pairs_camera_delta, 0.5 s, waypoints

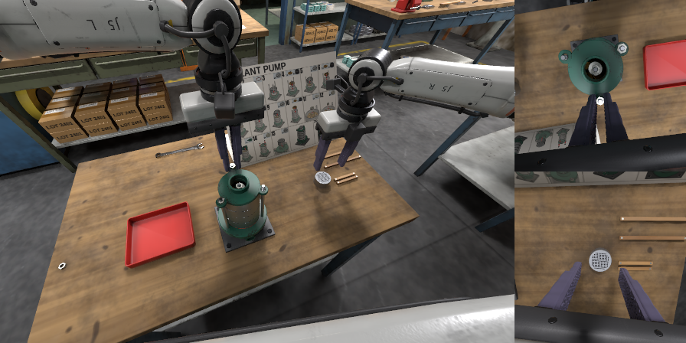R 208 -24 563, 0 63 77, 98 -16 13, 64. L -57 -18 437, 0 64 77, -94 26 -22, 13. Base. Head -7 50. Camera 513, 0 -64 -77

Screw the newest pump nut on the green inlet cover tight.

R: position x=+0 y=+0 z=+0 | L: position x=+0 y=-1 z=+0 rotation rx=-0.2 ry=+38.6 rz=+47.0 grip=-3 | base forward=+0 left=+0 turn_left=+0.0
